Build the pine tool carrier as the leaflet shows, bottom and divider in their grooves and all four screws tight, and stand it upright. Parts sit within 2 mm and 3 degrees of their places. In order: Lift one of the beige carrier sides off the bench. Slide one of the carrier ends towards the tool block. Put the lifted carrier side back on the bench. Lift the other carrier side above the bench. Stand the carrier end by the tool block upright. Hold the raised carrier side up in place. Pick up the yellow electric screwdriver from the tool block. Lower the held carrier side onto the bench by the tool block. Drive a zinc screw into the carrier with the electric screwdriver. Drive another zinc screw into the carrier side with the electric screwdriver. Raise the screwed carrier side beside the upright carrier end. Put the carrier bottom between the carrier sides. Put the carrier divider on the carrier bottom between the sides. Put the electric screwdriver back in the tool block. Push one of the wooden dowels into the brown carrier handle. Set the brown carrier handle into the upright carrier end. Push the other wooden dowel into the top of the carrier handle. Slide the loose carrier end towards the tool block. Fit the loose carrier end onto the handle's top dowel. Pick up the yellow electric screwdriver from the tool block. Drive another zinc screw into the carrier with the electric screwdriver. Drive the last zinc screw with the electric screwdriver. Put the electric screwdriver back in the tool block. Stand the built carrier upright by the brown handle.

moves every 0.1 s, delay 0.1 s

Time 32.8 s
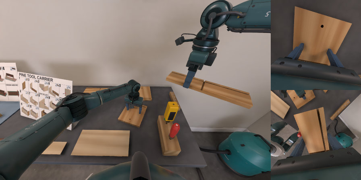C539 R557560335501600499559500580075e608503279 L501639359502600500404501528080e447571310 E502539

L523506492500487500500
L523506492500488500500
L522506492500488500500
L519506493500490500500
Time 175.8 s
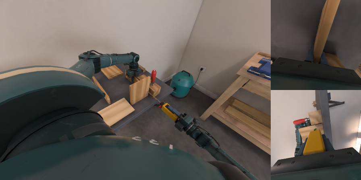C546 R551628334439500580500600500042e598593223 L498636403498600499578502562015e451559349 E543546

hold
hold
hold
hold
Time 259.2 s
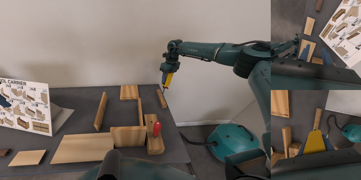C540 R553594383500600499589500545042e589530316 L381574304501600498481502598040e368542235 E489540

R500497500
R500497500
R500496500
hold
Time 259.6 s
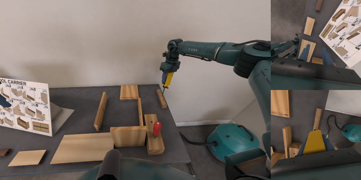C540 R553594383500600499589500545042e588530316 L381574304501600498481502598040e368542235 E489540

R499497500
R500497500
R500496500
hold
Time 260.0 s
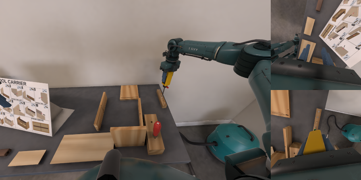C540 R553593383500600499589500545042e588529316 L381574304501600498481502598040e368542235 E489540

R500497499
R500497499
R500496500
hold
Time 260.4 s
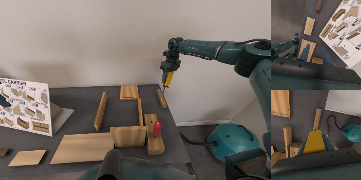C540 R553592383500600499589500545042e589529316 L381574304501600498481502598040e368542235 E489540

R499497500
hold
hold
hold
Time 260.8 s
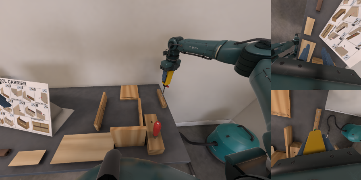C540 R553591383500600499589500545042e588529316 L381574304501600498481502598040e368542235 E489540

hold
hold
hold
hold
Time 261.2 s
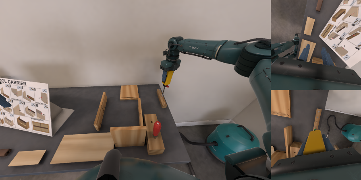C540 R553591383500600499589500545042e588529316 L381574304501600498481502598040e368542235 E489540

hold
hold
hold
hold
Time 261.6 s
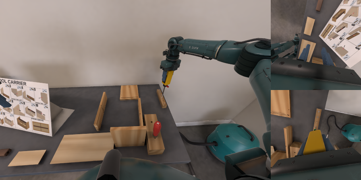C540 R553591383500600499589500545042e588529316 L381574304501600498481502598040e368542235 E489540

hold
hold
hold
hold
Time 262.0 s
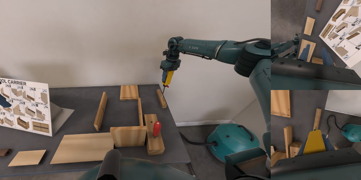C540 R553591383500600499589500545042e588529316 L381574304501600498481502598040e368542235 E489540

hold
hold
hold
hold
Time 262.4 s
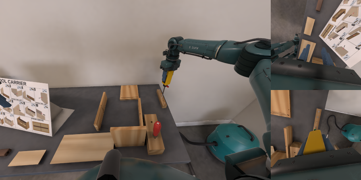C540 R553591383500600499589500545042e588529316 L381574304501600498481502598040e368542235 E489540

hold
hold
hold
hold
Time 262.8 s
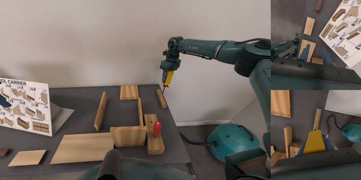C540 R553591383500600499589500545042e588529316 L381574304501600498481502598040e368542235 E489540

hold
hold
hold
hold
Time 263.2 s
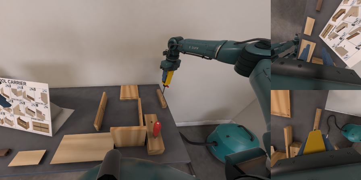C540 R553591383500600499589500545042e588529316 L381574304501600498481502598040e368542235 E489540

hold
hold
hold
hold
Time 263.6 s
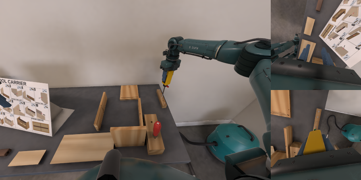C540 R553591383500600499589500545042e588529316 L381574304501600498481502598040e368542235 E489540

hold
hold
hold
R500497500
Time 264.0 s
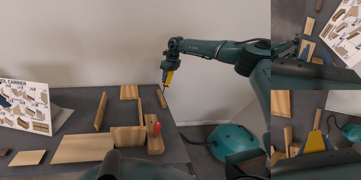C540 R553591383500600499589500545042e588529316 L381574304501600498481502598040e368542235 E489540

R500495500
R500492499
R500490499
R500486500
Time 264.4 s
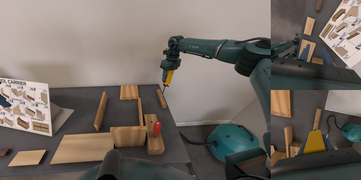C540 R553589383500600499589500545042e589528316 L381574304501600498481502598040e368542235 E489540

R499483500
R497483498500500501500
R496484496499501503500
R493487493498501506500
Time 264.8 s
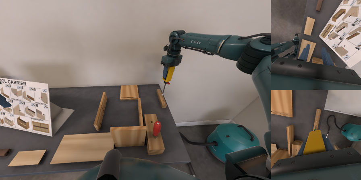C540 R553583383499600499589501545042e589526315 L381574304501600498481502598040e368542235 E489540

R491489490498502509500
R486492486497503512500
R483493484496503514500
R482495484495503516500
